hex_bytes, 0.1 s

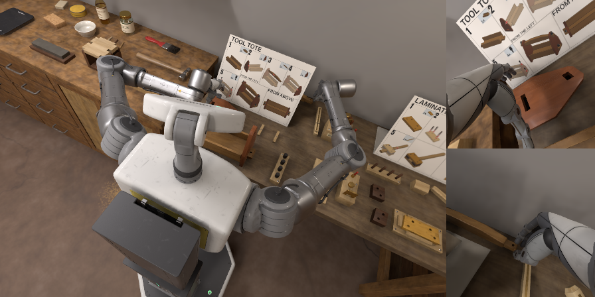R 565 883 908, -24 96 13, 44 -2 90, 14, tips 16 35 134, 25 65 135, 6 66 135, -12 66 131. L 42 880 830, 1 100 0, -44 0 -90, 104, tips 6 33 119, 25 -135 119, 7 -135 120, -12 -135 116. Base. Camera 1815, 9 84 54, 99 -10 0

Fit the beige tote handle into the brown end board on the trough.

82E83085183E801810DCD800800800800800800800800800800800800800800800800800800000800800800800800800800800800800800800800800800
